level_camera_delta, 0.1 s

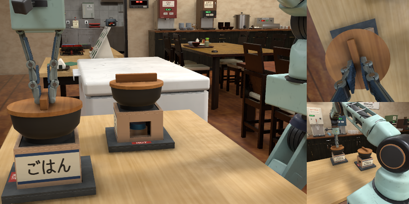R -215 142 717, 0 100 0, 97 0 23, 13. Base. Camera 332, 0 22 98, 100 1 0

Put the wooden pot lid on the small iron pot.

R500501500500499500494 B500500500
